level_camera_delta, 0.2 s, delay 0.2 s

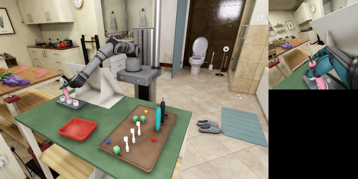R -497 370 856, -87 50 4, 4 -2 100, 27, tips 13 12 104, 13 66 105, 5 36 63. Base. Camera 507, -2 43 90, 100 4 0

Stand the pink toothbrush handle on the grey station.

R525478483500498500501t500499500i500500500m500500500
